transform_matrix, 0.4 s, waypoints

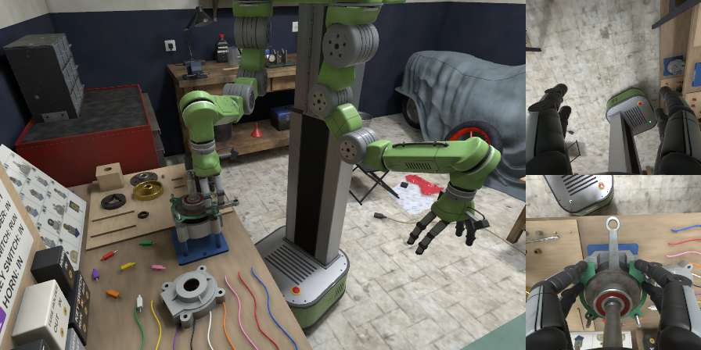R 502 77 152, 0 0 -100, 35 94 0, 66, tips 18 -44 147, 18 38 146, -18 51 147, -18 -54 147. L 114 573 70, 0 0 -100, 85 -53 0, 126, tips 18 74 147, 18 -74 147, -18 -74 147, -18 74 147. Base. Camera 864 680 645, -58 -62 -52, -73 69 -1
right matrix: -0.937 0.349 -0.004 0.502 0.349 0.937 0.000 0.077 0.004 -0.002 -1.000 0.152; gripper: 0.066; thumb: 0.018 -0.044 0.147; index: 0.018 0.038 0.146; middle: -0.018 0.051 0.147; ring: -0.018 -0.054 0.147
left matrix: 0.525 0.851 0.002 0.114 0.851 -0.525 0.003 0.573 0.004 0.000 -1.000 0.070; gripper: 0.126; thumb: 0.018 0.074 0.147; index: 0.018 -0.074 0.147; middle: -0.018 -0.074 0.147; ring: -0.018 0.074 0.147
base: 0.000 0.000 0.000

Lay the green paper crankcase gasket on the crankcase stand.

right matrix: -0.937 0.349 0.031 0.503 0.349 0.937 -0.007 0.078 -0.031 0.005 -1.000 0.133; gripper: 0.051; thumb: 0.018 -0.045 0.147; index: 0.018 0.031 0.145; middle: -0.018 0.046 0.147; ring: -0.018 -0.045 0.147
left matrix: 0.525 0.851 0.003 0.114 0.851 -0.525 0.003 0.573 0.004 0.001 -1.000 0.070
base: 0.001 0.000 0.001
